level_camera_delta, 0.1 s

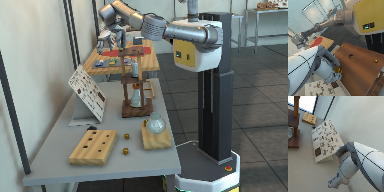R -303 411 2056, 0 100 0, -65 0 -76, 89, tips 10 -1 133, 26 104 135, 7 104 135, -11 44 71. L -156 321 1686, 0 100 0, -33 0 -95, 21, tips 15 -29 134, 25 -65 136, 7 -67 136, -11 -43 72. Base. Camera 727, -3 35 94, 100 7 0

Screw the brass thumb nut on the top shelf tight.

R500500500500500500501t500500500i500500500m500500500r500500500 L500501500500500500497t500500500i500506500m500499499r500499500 B500500500
